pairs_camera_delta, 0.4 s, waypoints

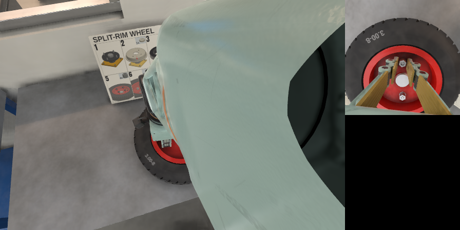R -27 88 707, -1 42 91, -14 -90 42, 27. Base. Camera 1575, 1 -42 -91

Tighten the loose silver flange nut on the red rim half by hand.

position x=+0 y=+0 z=+0 rotation rx=+0.5 ry=-15.9 rz=-34.1 | base forward=+0 left=+0 turn_left=+0.0
